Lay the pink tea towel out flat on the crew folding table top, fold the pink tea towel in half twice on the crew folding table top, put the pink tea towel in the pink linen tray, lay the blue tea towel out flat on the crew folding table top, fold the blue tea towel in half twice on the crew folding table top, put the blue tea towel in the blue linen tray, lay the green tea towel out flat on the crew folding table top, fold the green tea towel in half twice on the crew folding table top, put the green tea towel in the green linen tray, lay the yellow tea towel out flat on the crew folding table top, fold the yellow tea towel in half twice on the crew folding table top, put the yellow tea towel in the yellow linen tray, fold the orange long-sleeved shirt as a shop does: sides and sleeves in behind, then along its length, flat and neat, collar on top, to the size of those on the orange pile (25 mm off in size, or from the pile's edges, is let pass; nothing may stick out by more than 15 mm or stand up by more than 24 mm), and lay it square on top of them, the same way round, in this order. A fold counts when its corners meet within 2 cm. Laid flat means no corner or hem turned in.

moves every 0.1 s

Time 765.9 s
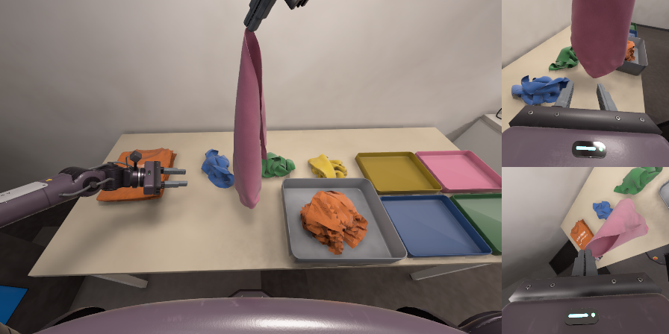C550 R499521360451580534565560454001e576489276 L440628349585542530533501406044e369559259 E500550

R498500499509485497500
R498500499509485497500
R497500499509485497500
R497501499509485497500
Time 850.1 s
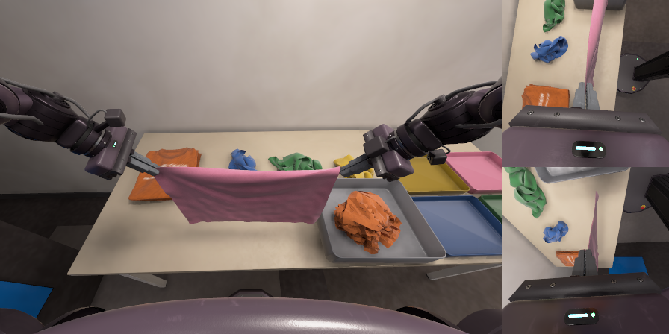C550 R560590323453587516493514401001e630544251 L440589323547587516507514401002e370543250 E500550

R500504463496498507500 L501505464496503493500
R500505464496498507500 L501505464496503493500
R500505463497498506500 L501504464497502493500
R500505464497498506500e499521473 L500504464497502493500e500524474
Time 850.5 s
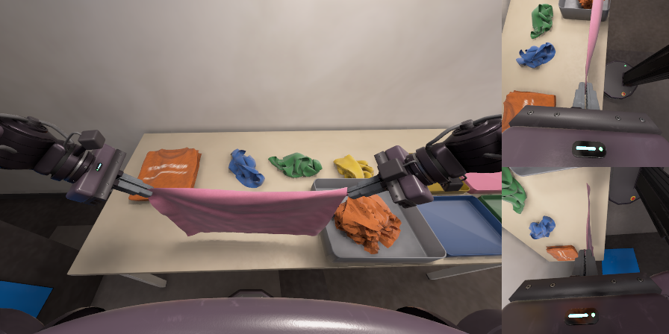C550 R560591307444582510495509401001e632552237 L440590308556582510505509401002e369552238 E500550

R500506464497498507500 L500504463497502493500e502523474
R500505464497497507500 L500504463496502494500e504517472
R500504465497497507500e494511470 L500504464496503494500e505509469
R500505466496498506500e493506468 L500505464497503493500e507506466
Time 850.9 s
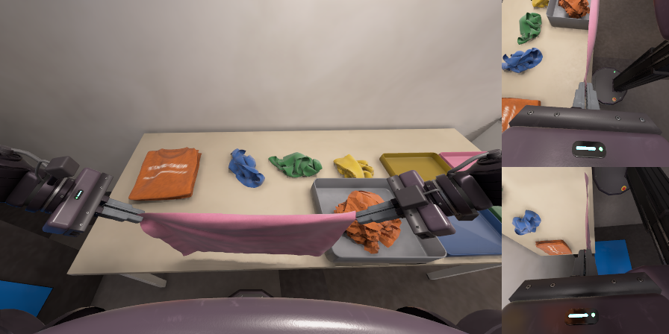C550 R560592293436576505497504400001e630560223 L440591293564577505503504400002e371560224 E500550

R500504467497498506500e491500468 L499503466497502494500e509502465
R500503471497498505500e491498471 L498503470497502495500e510499471
R501502477498499504500e492495477 L499503476498502495500e508497477
R501502484498499503500e494496485 L500503484e505497485
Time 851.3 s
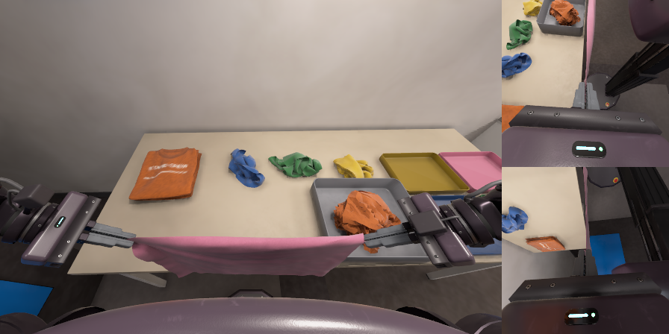C550 R560594282430572501499501400001e626560210 L440593281570571501501501400002e375561211 E500550

R501502491499499502500e497495491 L500502492499501498500e503495491
R501505496e499497496 L500505496
hold
hold
